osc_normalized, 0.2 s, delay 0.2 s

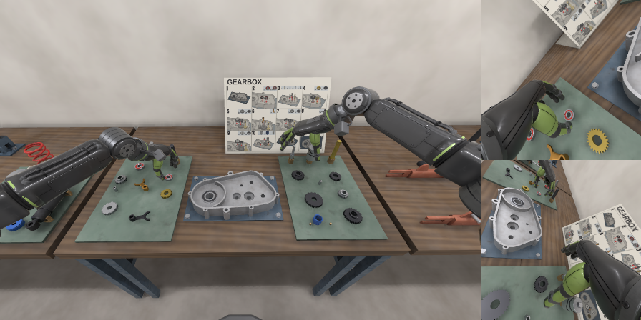R 585 -195 122, 0 0 -100, 49 87 0, 96, tips 15 -12 123, 21 106 124, 4 106 125, -13 107 122, -28 104 102. L 581 259 39, -1 0 -100, -94 33 1, 50, tips 15 -16 125, 23 -80 126, 6 -82 125, -10 -40 65, -21 -39 59. Base. Head 0 43. Camera 106 0 536, 73 0 -68, 0 -100 0

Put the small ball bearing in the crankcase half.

[0.000, 0.000, 0.000, 0.000, 0.000, 0.000, -1.00, 0.000, 0.000, 0.000, 0.000, 0.000, 0.000, 0.000, 0.000, 0.000, 0.000, 0.000, 0.000, 0.000, 0.000, 0.000, 0.002, 0.002, -0.020, 0.000, 0.000, 0.000, 0.56, 0.003, -0.049, -0.011, -0.007, 0.025, -0.005, 0.000, 0.027, -0.011, 0.001, -0.001, -0.008, -0.003, 0.000, -0.008, 0.000, 0.000, 0.000, 0.000, 0.000]
